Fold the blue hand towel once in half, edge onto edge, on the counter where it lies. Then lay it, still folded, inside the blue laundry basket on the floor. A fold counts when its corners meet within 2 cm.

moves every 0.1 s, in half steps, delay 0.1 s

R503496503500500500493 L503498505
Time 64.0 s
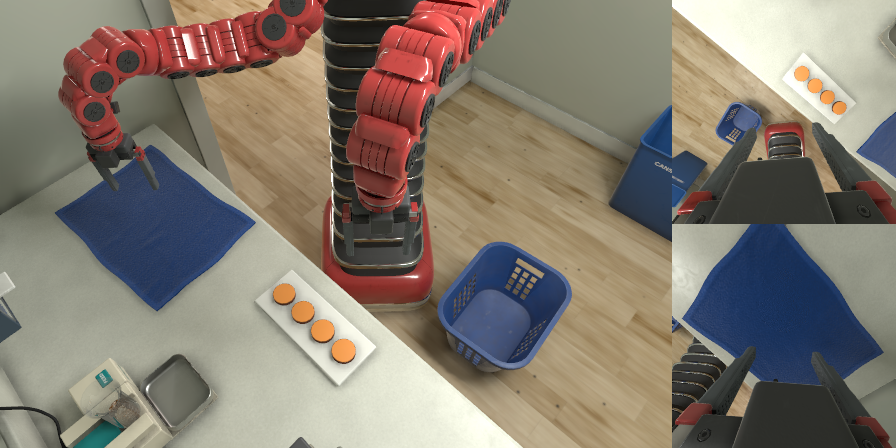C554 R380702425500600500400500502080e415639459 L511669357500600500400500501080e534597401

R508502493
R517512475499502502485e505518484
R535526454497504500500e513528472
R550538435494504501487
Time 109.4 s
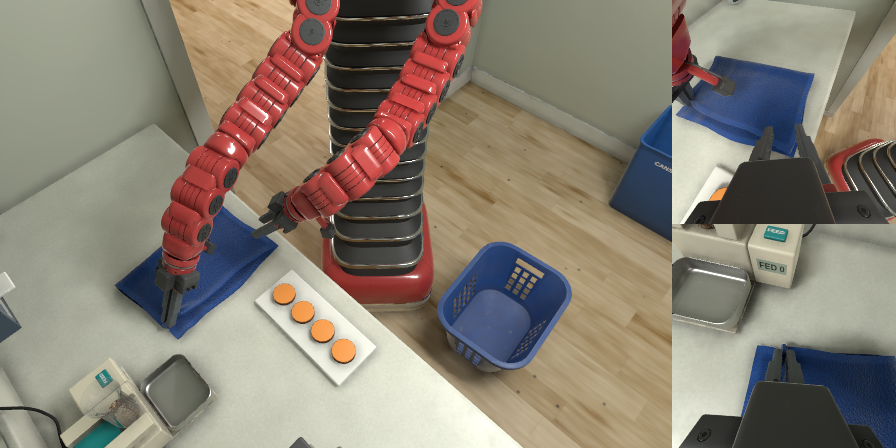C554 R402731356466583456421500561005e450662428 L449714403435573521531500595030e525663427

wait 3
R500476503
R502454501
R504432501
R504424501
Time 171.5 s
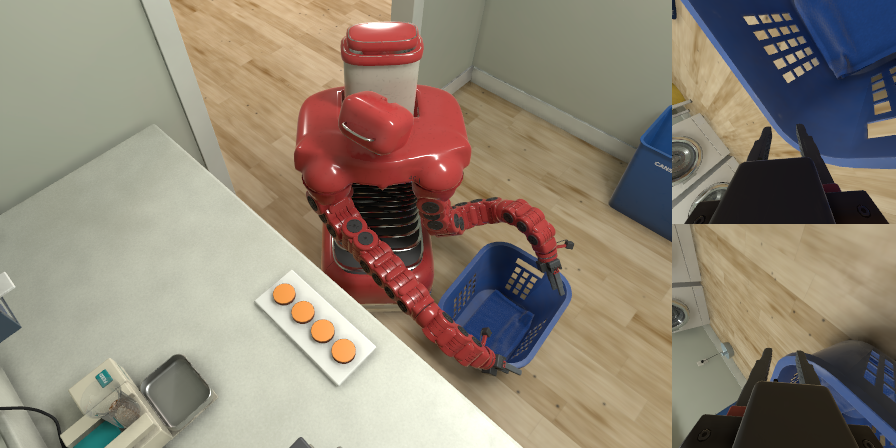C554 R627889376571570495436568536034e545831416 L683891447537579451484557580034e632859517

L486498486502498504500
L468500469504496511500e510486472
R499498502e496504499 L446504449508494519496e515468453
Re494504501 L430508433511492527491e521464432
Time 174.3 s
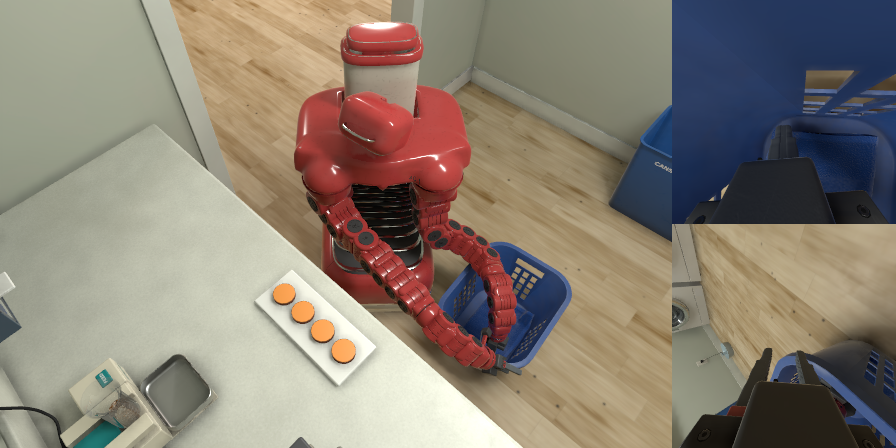C554 R627889376571570495436568536034e545831416 L623944404496595470418514555000e620877474

hold
L500510497
L498524496
L497536495
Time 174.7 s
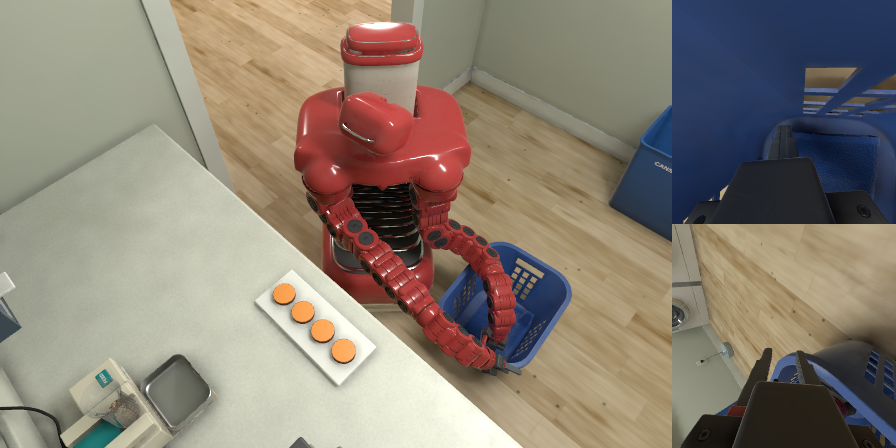C554 R627889376571570495436568536034e545831416 L624945404496595470418514555000e620877474

L495536496
L498534496
L501530498
L504524501
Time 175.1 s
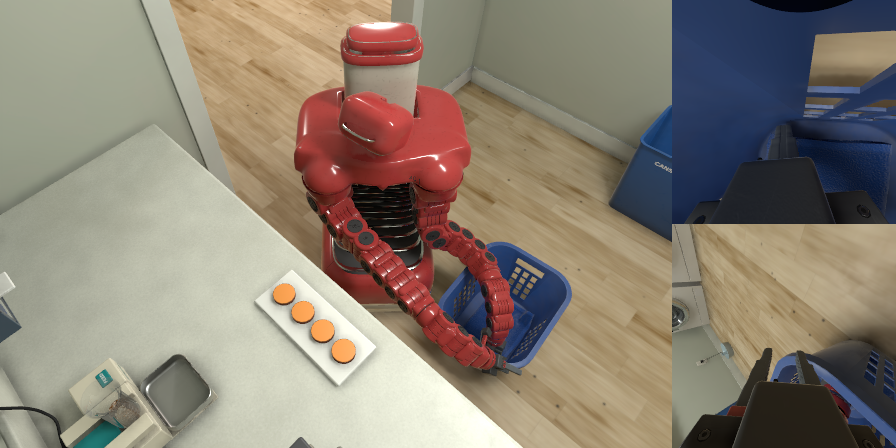C554 R627889376571570495436568536034e545831416 L623952403496595470418514555000e618881472

L506516505
L509510508
L512504507
L514500509
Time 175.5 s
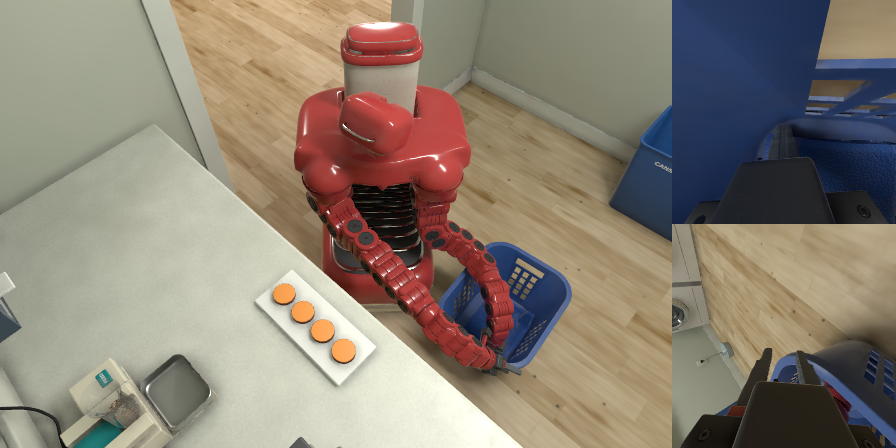C554 R627889376571570495436568536034e545831416 L625955404496595470418514555000e617883473

L515498507
hold
hold
hold
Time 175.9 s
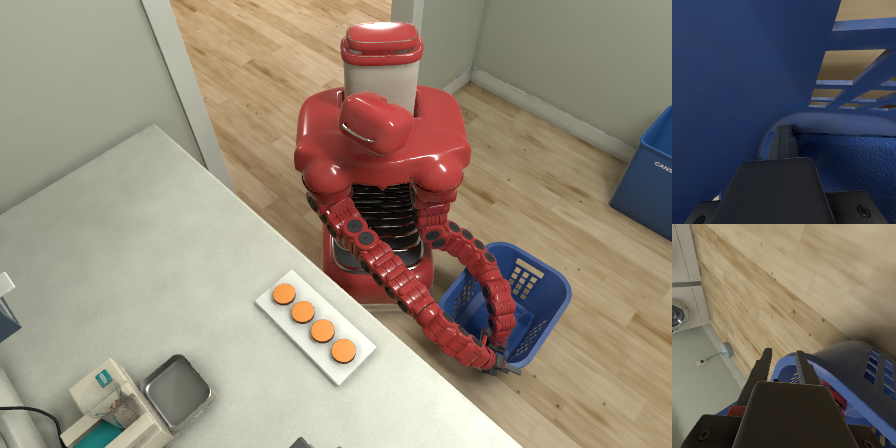C554 R627889376571570495436568536034e545831416 L626955404496595470418514555000e618883473

hold
L502492504
L505486507
L508482506
L508480506
L507480503
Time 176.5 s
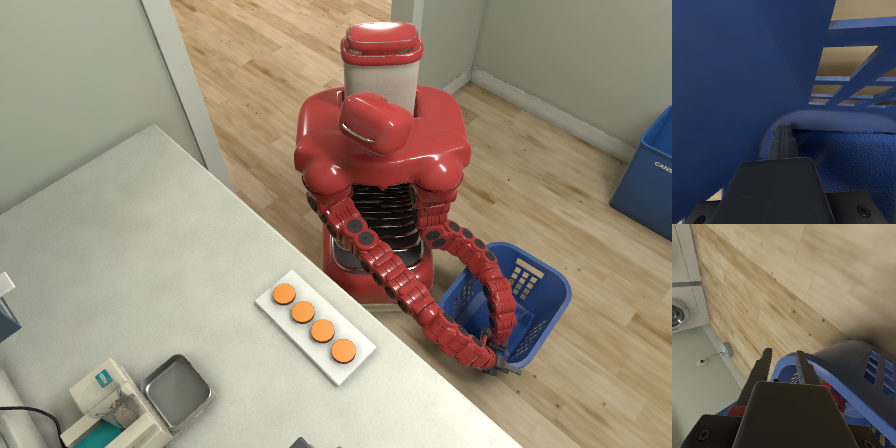C554 R627889376571570495436568536034e545831416 L627954405496595470418514555000e619881474

L507482503
L506486502
hold
hold
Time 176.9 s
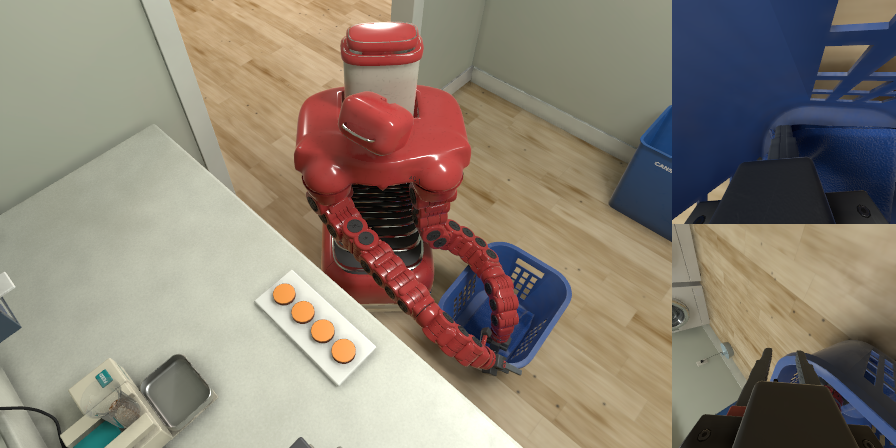C554 R627889376571570495436568536034e545831416 L628951406496595470418514555000e620880475

L498496499
hold
hold
hold
L500504500
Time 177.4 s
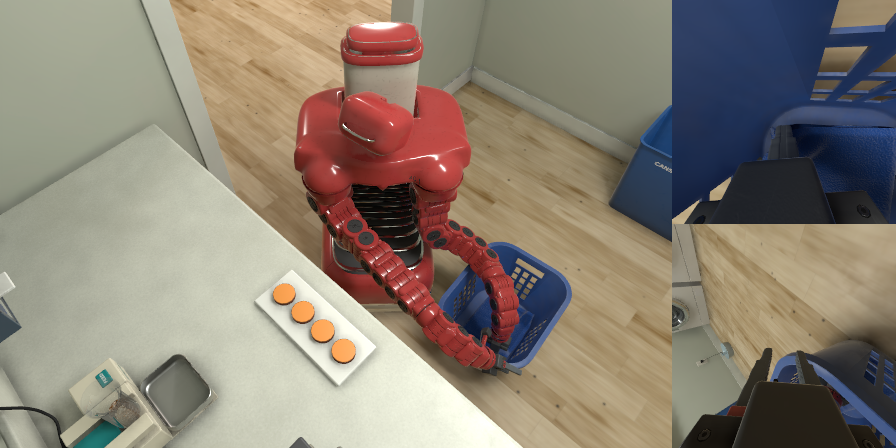C554 R627889376571570495436568536034e545831416 L628951406496595470418514555000e620880475

L500510500
L500514500
L500512503
L500508503
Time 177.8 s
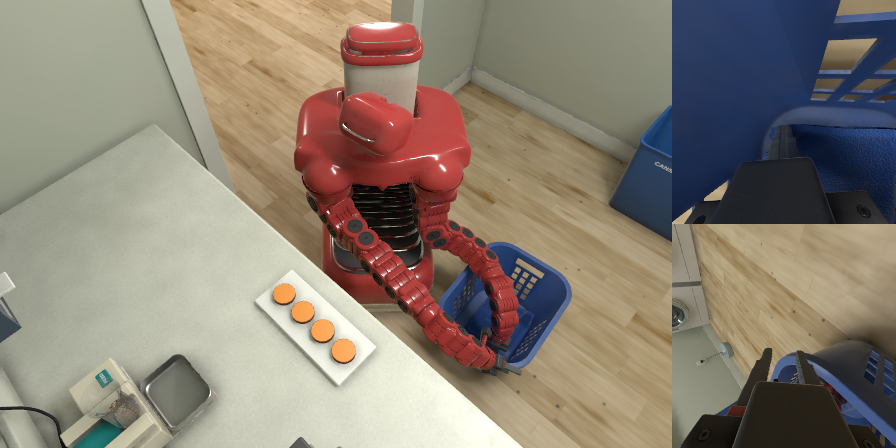C554 R627889376571570495436568536034e545831416 L628953406496595469418514555000e619881475

hold
hold
hold
L502488501
L502478501
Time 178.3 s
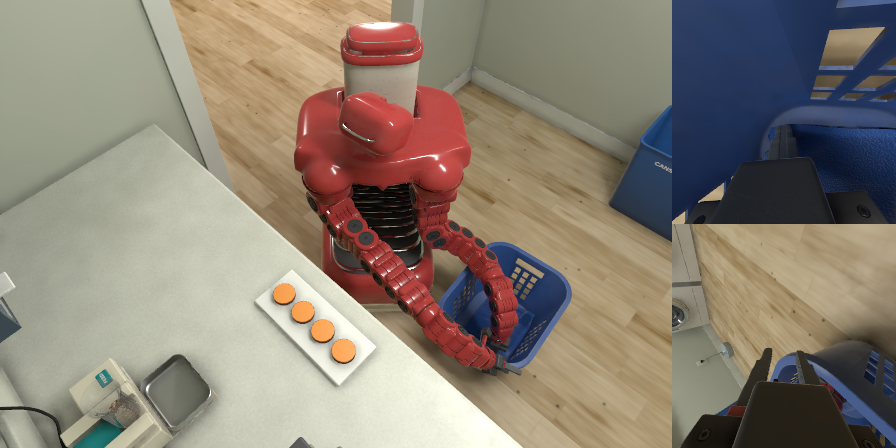C554 R627889376571570495436568536034e545831416 L628954406496595470418514555000e619882475

L502472501
L502470501
L500468500502500501500
L500466500
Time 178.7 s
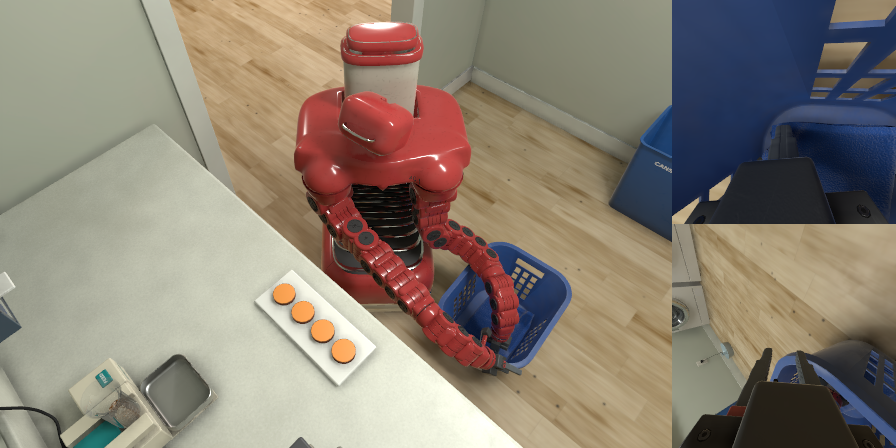C554 R627889376571570495436568536034e545831416 L629950406496595470418514555000e620880475

L500462503e503492500
Re496502499 L501458506500500500500e502496504
Re494504498 L499454507e503494505
L501454506
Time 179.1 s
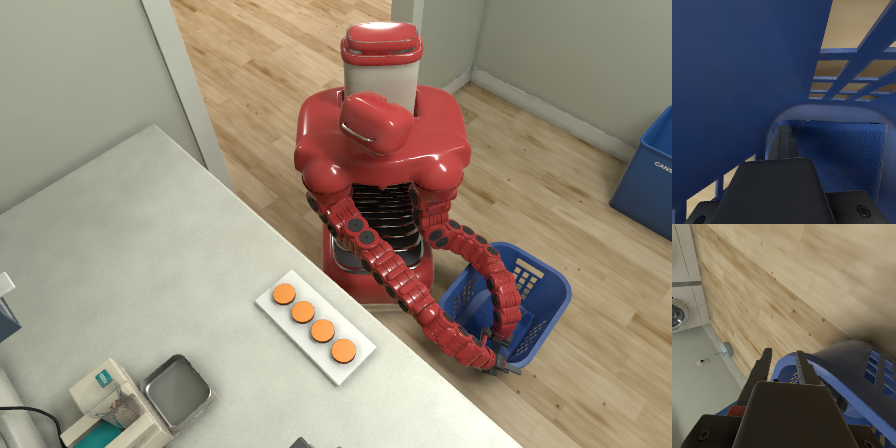C554 R627889376571570495436568536034e545830416 L629945407496595470417513555000e621878476

L501468506
hold
hold
hold
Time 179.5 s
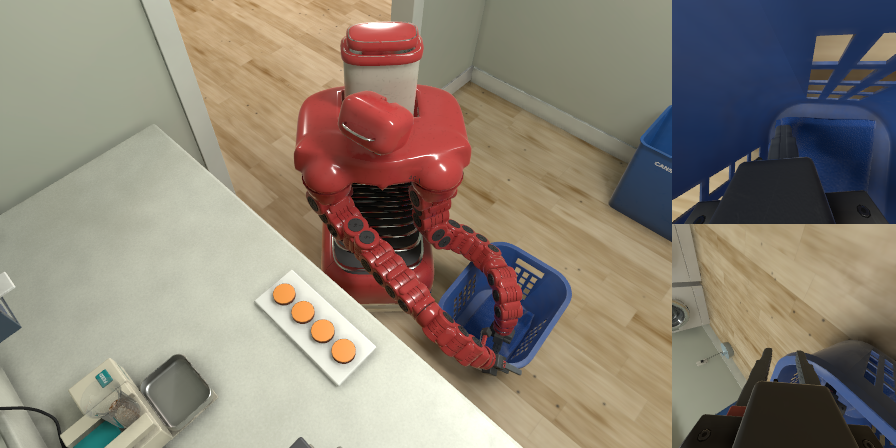C554 R627889376571570495436568536034e545830416 L629939408496595470417514555000e622876477

L505476507500506497510
L513452516498510496514
L524426527498518493500
L534410538498524493516
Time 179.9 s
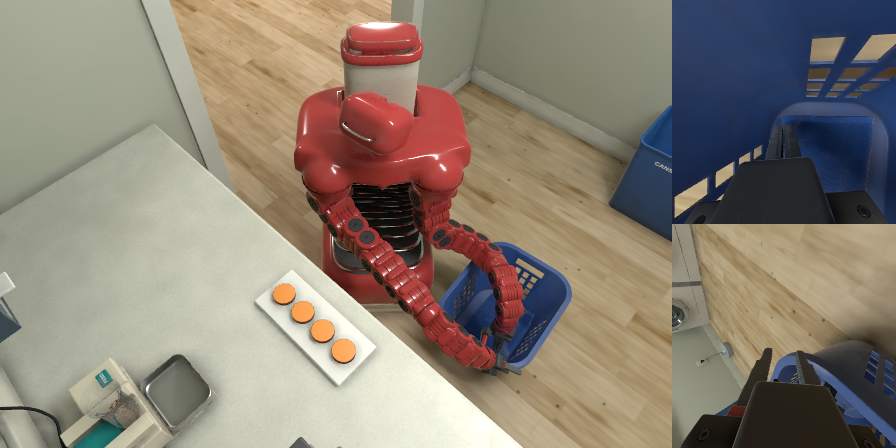C554 R627889376571570495436568536034e545830416 L630936409497595470419515557009e623874478

L542400547498528490500
L551398552496530489509
L557406557497528485500
Re493506499 L564412557496528479509
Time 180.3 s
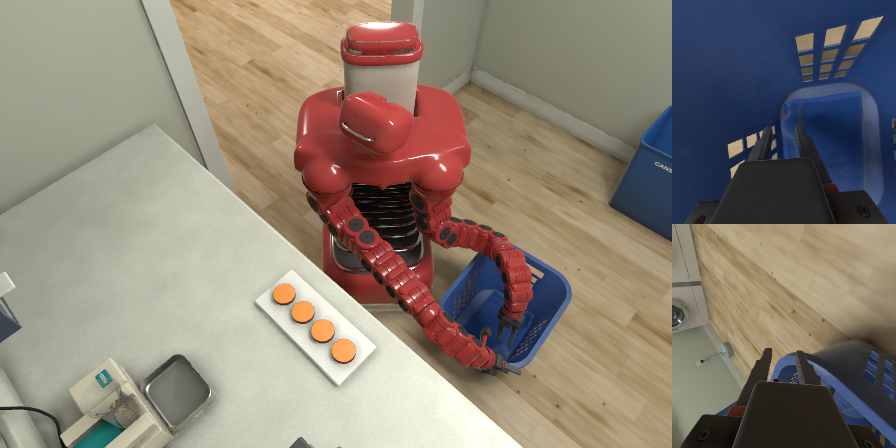C554 R627889376571570495436568536034e545830416 L636920416497595469429521568034e629866485

L570418559495526471500
L575426560494524467508
L580426560492522462500
L585432561490520461508e501472575
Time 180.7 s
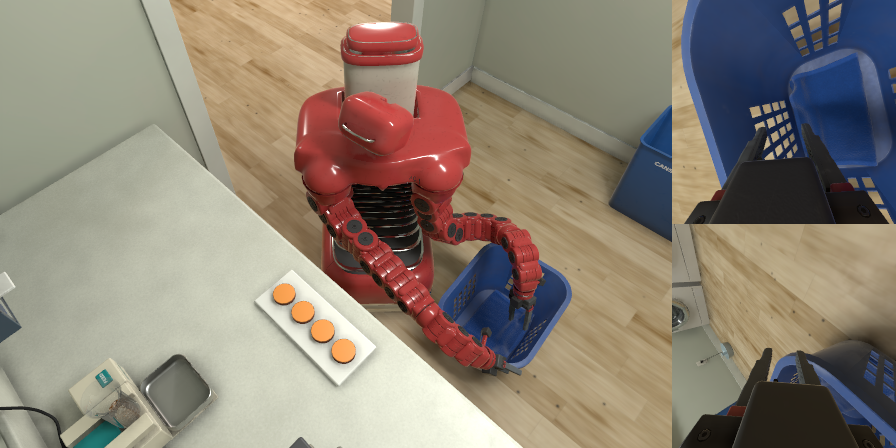C554 R627889376571570495436568536034e545831416 L648906426507593465445533577051e633857495

Re497502503 L588438563491520460500e494480577
L589442562490520461507e492492573
Re494504501 L591448563492520462500e490502569
Re497502500 L589454562492518465504e490506564
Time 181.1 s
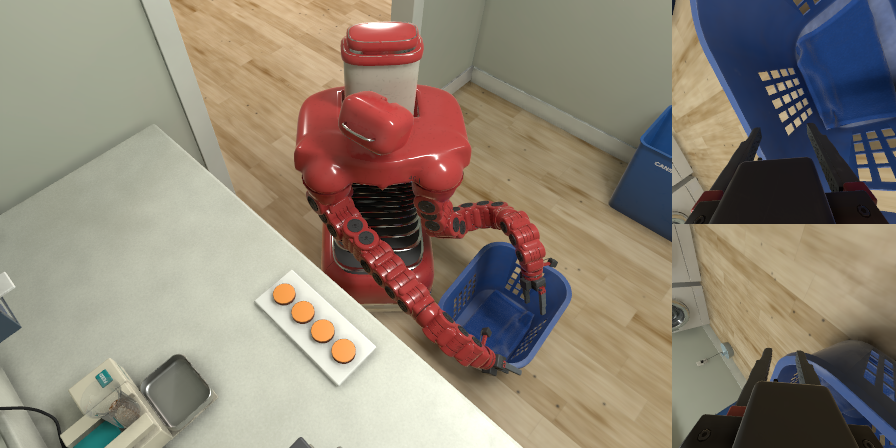C554 R626889376571570495436568536034e545831416 L662895436524588459464548580066e633853508

L577464555493514471500e490508554
Re493504499 L560472541493510477500
L537482525495506483500
hold
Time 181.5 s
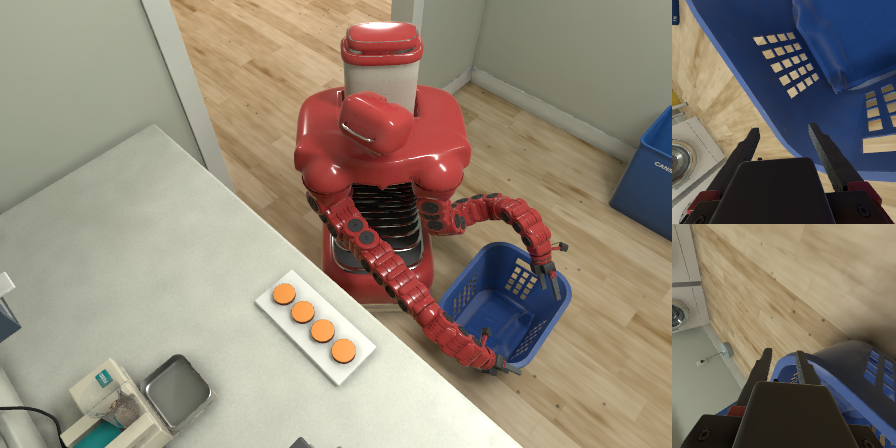C554 R627889376571570495436568536034e545830416 L676888445534581452481556581070e632854518

hold
hold
hold
hold
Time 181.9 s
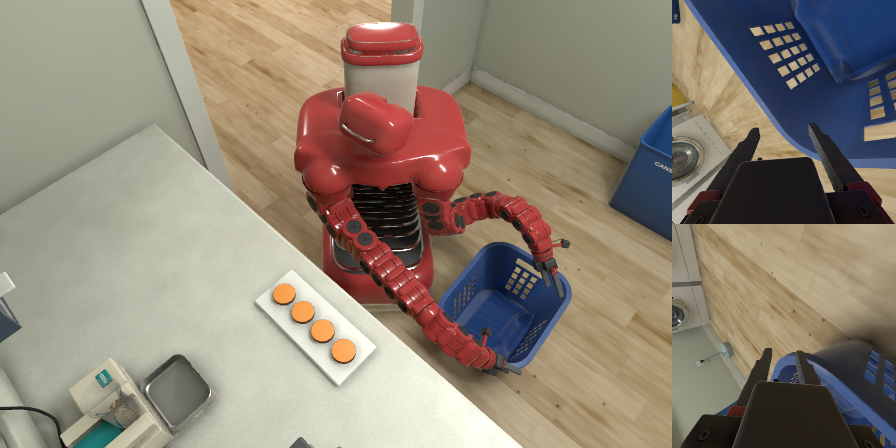C554 R627889376571570495436568536034e545831415 L678888447537579451484557581070e631854519

hold
hold
hold
hold
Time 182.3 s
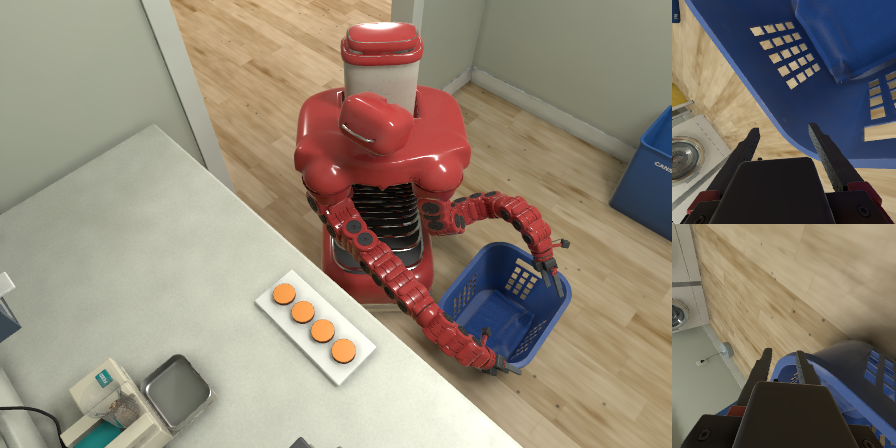C554 R627889376571570495436568536034e545831415 L678888447537579451484557581070e631854520

hold
hold
